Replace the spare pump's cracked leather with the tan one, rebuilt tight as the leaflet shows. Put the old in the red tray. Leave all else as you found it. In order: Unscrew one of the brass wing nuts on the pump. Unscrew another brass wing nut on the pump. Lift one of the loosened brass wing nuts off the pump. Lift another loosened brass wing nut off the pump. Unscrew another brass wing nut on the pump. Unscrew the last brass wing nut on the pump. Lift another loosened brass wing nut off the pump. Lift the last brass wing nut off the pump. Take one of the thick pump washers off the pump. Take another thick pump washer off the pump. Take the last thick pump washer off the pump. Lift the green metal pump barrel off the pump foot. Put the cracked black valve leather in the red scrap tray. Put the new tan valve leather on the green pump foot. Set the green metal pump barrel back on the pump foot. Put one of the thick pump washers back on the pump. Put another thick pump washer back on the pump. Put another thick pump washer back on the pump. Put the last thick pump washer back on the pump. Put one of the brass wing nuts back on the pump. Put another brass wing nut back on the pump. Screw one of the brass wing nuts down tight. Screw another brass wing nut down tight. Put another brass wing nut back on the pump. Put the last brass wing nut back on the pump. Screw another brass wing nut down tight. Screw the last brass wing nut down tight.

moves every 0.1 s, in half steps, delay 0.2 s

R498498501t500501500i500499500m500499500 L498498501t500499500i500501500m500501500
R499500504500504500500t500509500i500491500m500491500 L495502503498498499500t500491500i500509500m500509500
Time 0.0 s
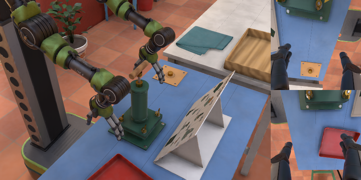C540 R465700436500600500587500451126t500425646i512574647m488574647e413613473 L511700520500600500413500549126t500575645i512426647m488426647e464612563

R502502507499510498500t500512500i500488500m500488500 L493506504497492497500t500488500i500512500m500512500
R507506512499518496500t500511500i500489500m500489500 L490512507495486495500t500489500i500511500m500511500
R510510515497528495500t500504500i500501500m500501500 L487518509495480495500t500496500i500499500m500499500
R514512518498534493500t500508501i500494501m500494501 L483522510495474495500t500492501i500506501m500506501
R517512519498540493500t500503500i500497500m500497500 L481524509495468495500t500497500i500504500m500504500
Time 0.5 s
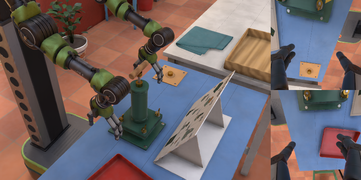C540 R466701437501600500584499445107t500437646i512562647m488562647e412614473 L510702521502600499410502544108t500563646i512438647m488438647e462614566

R517510519498542493500t500503499i500497499m500497499 L477522514495464496500t500497499i500503499m500503499
R518506518499544496500t500500499i500498499m500498499 L474514518495464496500t500500499i500502499m500502499
R513500520499544496500t500508501i500495501m500495501 L471504521495462496500t500490501i500506501m500506501
R512494522501544496500t500519501i500486501m500486501 L468496524495462496500t500499500i500501500m500501500
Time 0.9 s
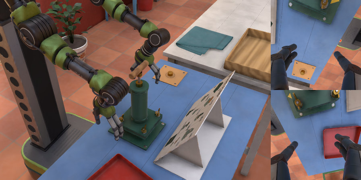C540 R469704440504600497568495427101t500441646i512559647m488559647e411614474 L507706522505600497404506526101t500559646i512441647m488441647e457619571

R508486523501544496500t500499500i500500499m500500499 L466490526494462498500t500501500
R504480524503544497500i500503499m500503499 L465484529496464499500i500498499m500498499
R502474523502544499500 L464478531496464499500
R499472525502544499500 L463474535498464499500
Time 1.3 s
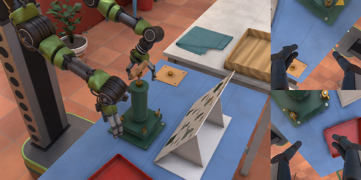C540 R472703444505600496546494412086t500450647i512552647m488552647e408617476 L502706526508600495400508503097t500557646i512443647m488443647e447625579

R497466526502544499500 L462470537496462501500
R492460527502542499500i500501500m500501500 L459466540498462501500
R490454528504542499500 L459464542498462501500
R488450528504544501500 L460462545498464501500
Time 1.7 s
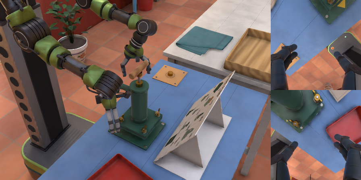C540 R472698448505600496521495402099t500441646i512557647m488557647e401622480 L496701532509599495402508481099t500559646i512442646m488442646e437629588

R484446527506544502500 L460460545497464503500
R482442528506544502500 L462456545497464503500
R480438526506540502500 L462454545498466506500
R480440526506538502500 L465454544498470506500
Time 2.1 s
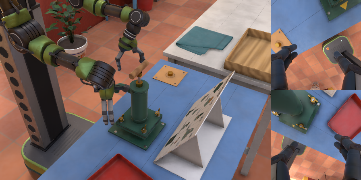C540 R470689453503600498495498400099t500441646i512558647m488558647e394625485 L489694539509600496409506459099t500559646i512442646m488442646e426631596

R481446522506532502500 L470458541498474506500
R485456517506526502500 L476464533499482504500
R490470512504516501500 L485476523501488502500
hold
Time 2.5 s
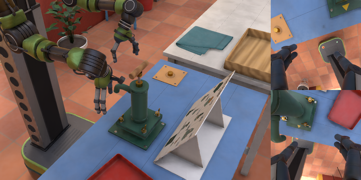C540 R466679457502600500473501404099t500441646i512558647m488558647e388628488 L483687547506600496418503443099t500559646i512442646m488442646e417632601

R497496503
hold
hold
L498498501
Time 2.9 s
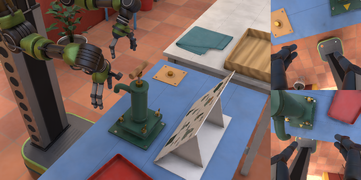C540 R466676458502600501468502405099t500441646i512558647m488558647e388628489 L482685549506600497420502440099t500559646i512442646m488442646e416632602

hold
R498498501
R498498501 L495498503
R498498501
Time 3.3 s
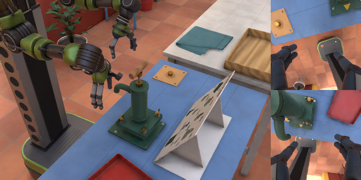C540 R466676458502600501468502405099t500441646i512558647m488558647e388628489 L482684549506600497420503440099t500559646i512442646m488442646e416632602

hold
R498498501
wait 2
B501500500
B508498497
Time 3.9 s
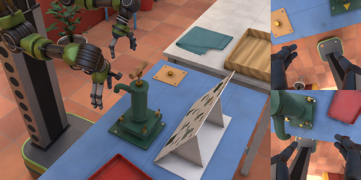C540 R465676458502600501468502405099t500441646i512558647m488558647e388628489 L481684549506600497420503440099t500559646i512442646m488442646e416632602

B520495493
B533492489
B542490486
B548489484
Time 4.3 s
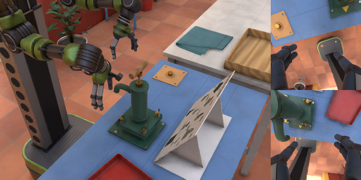C540 R468675453502600501466502406099t500441646i512558647m488558647e392628483 L485684543506600496419503442099t500559646i512442646m488442646e422632596

B549489484
B546489485
B537491488
B526494491
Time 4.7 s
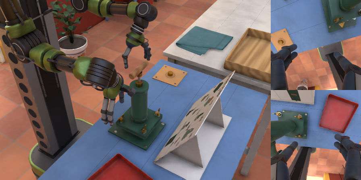C540 R480677432501600502462502407099t500441646i512558647m488558647e403628469 L502685523505600497416502446099t500559646i512442646m488442646e439632580

B512497495
L493496509
hold
hold
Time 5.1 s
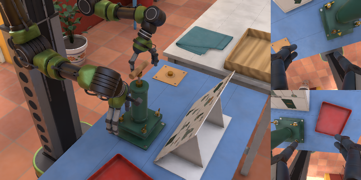C540 R482676427502600501461502408099t500441646i512558647m488558647e406628464 L505684516505600496415503447099t500559646i512442646m488442646e443632575

hold
hold
hold
hold
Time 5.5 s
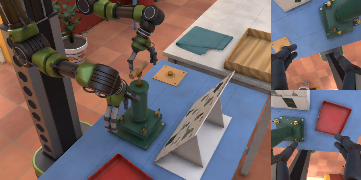C540 R482676427502600501461502408099t500441646i512558647m488558647e407628464 L505684517505600496415502447099t500559646i512442646m488442646e444632574

hold
hold
hold
hold
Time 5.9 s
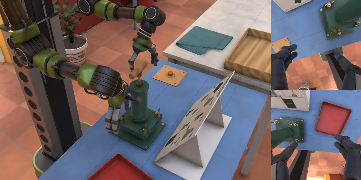C540 R482676427502600501461502408099t500441646i512558647m488558647e407628464 L505684516505600496415503447099t500559646i512442646m488442646e444632574

hold
R500502500 L500502500
R498510501e500510500 L498510501e500512500
R497524503e500526500 L498524501e500526500
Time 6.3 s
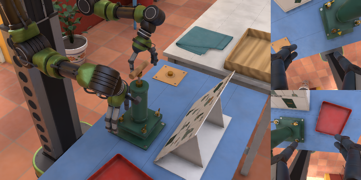C540 R482676427502600501461502408099t500441646i512558647m488558647e407628464 L505684516505600496415502447099t500559646i512442646m488442646e444632574

R497542503e500542500 L497542503e500542500
R498556501e501550498 L498556501e502550499
R498562499e501552498 L499562502e502552499
R500558500e501552498 L500558500e502552499
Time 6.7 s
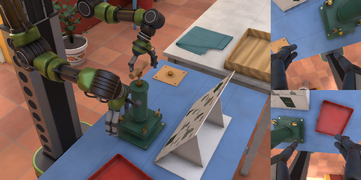C540 R482683427502600501461502408099t500441646i512558647m488558647e407634464 L505691517505600496415503447099t500559646i512442646m488442646e444637574

R500550500e502550499 L500552500e502552499
R499550502e502550499 L498550501e500552500
R498548501e500550500 L498550501e500552500
R498550501e500550500 L498550501e500552500
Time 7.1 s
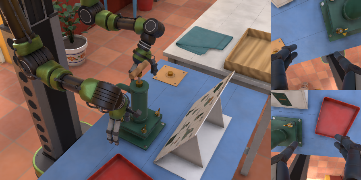C540 R482693427502600501461502408099t500441646i512558647m488558647e407643464 L505701516505600496415503447099t500559646i512442646m488442646e444646574

R498548501e501550498 L498548501e502552499
R498548501e501550498 L498548501e502552499
R498544501e502550499 L498544501e502552499
R499536502e502550499 L499536502e502552499
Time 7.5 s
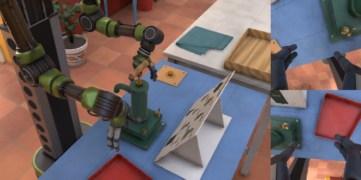C540 R482702427502600501461502408099t500441646i512558647m488558647e407652464 L505710517505600496415503447099t500559646i512442646m488442646e444655574

R499520502 L499522502
hold
hold
hold
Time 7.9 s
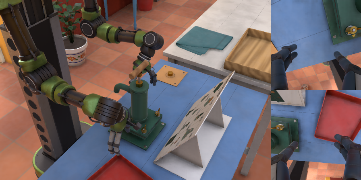C540 R482706427502600501461502408099t500441646i512558647m488558647e407658464 L505714517505600496415502447099t500559646i512442646m488442646e444662574

R498502501
hold
L498498499
R501498504500502500500 L497496495500496500500
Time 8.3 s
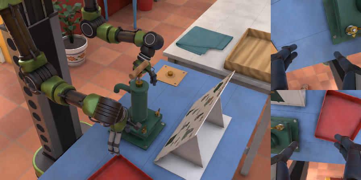C540 R482706427502600501461502408099t500441646i512558647m488558647e407658464 L505715517505600496415502447099t500559646i512442646m488442646e444662574

R504498507500506500500 L496492486500490500500
R508498515500508500500 L495482482501480502500
R512498518499512502500 L495470482503472505500
R514496523498514501500 L492462483502466507500
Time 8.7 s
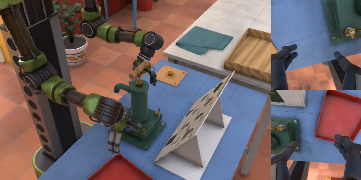C540 R483706428502600501458502409099t500441646i512558647m488558647e407658464 L505713515505600497418502443099t500559646i512442646m488442646e444662574

R516494523498516501500 L490460483502462507500
R514496525498516499500 L488466482500462506500
R512496522500514500500 L487476480501464504500
R511498520500512500500 L487486480501472502500
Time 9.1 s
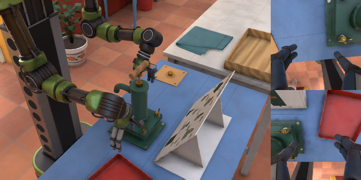C540 R485706432501600500450500413099t500441646i512558647m488558647e406659466 L503707512501600499432500426099t500559646i512442646m488442646e444662574

R508496515499508502500 L488492482502478501500
R506498510500506500500 L493496490500486500500
hold
L498500499
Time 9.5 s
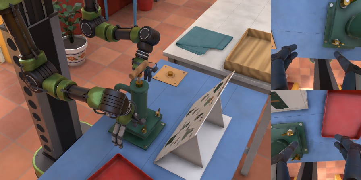C540 R487706434500600500445500416099t500441646i512558647m488558647e406659467 L502705508500600500444501417099t500559646i512442646m488442646e444662575

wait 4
L500500500
hold
hold
L499500502
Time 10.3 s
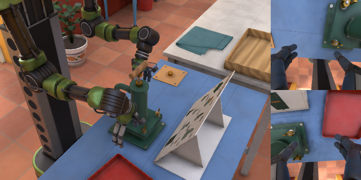C540 R487706435500600500445500417099t500441646i512558647m488558647e406659467 L502705508500600500445500417099t500559646i512442646m488442646e444662575

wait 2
R506508510 L490510491
R513518520 L484520483
R516530525 L479532478
R514536523 L483538479
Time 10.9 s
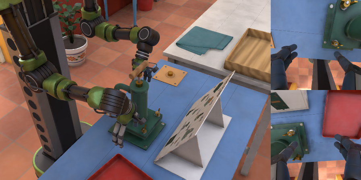C540 R488706435500600500445500417099t500441646i512558647m488558647e406659468 L501706507500600500445500417099t500559646i512442646m488442646e444662575

R508540515 L487540486
R502536507 L494538492
R501524496 L500524494
R504510487 L504510487500500500500
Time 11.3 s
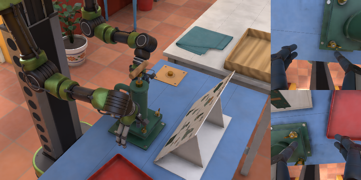C540 R491713439500600500445500417099t500441646i512558647m488558647e406659468 L499713504500600500445500417099t500559646i512442646m488442646e444662576

R508500479 L508500479
R513498477 L513500477
R521498477 L521500477
R533498480 L532500482
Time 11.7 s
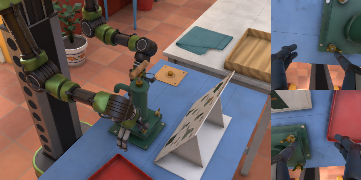C540 R491715436500600500445500417100t500441646i512558647m488558647e408658467 L500715501500600500445500417099t500558646i512442646m488442646e446662574

R541500493 L541498493
R547500509 L547500509
R539500530 L539500530
R525498544t500497499 L524500546t500499500
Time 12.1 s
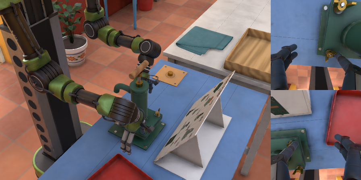C540 R497715434500600500445500416098t500443646i512558647m488558647e414656464 L505715499500600500444500417101t500560645i512442646m488442646e450662570

R499498554 L500498552t500498500
R479498552t500496499 L480498550t500497500
R458498538t500496499 L461498537t500496500
R449498519500500500500t500496499 L449498519t500496501
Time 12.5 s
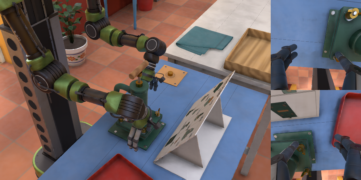C540 R501715440500600500445500417098t500443646i512558647m488558647e413657467 L509716505500600500445500417103t500562645i512442646m488442646e448662572

R448498494 L445500495t500497501
R454500472 L454498472
R471500456 L471500456t500501500
R491500450t500503501 L492498448t500503500
